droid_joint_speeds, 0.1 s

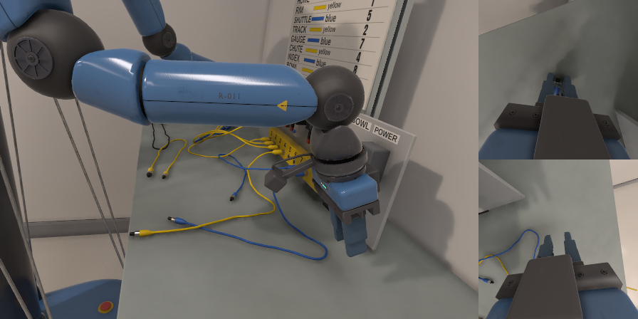R joints 3 18 77 5 -73 -12, 632 -223 104, 38 6 -93, 16 -99 0, 25. L joints 45 24 52 -14 -55 34, 444 650 23, 12 41 -91, 96 -28 0, 20. Torso joints 789. Base. Camera 430 -582 362, 6 92 -38, 99 -1 12

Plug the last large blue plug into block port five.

[-0.01, 0.01, -0.01, -0.01, 0.00, 0.01, 0.73, 0.00, 0.04, -0.12, -0.01, 0.08, 0.02, 0.78, 0.000, 0.000, 0.000, 0.00]
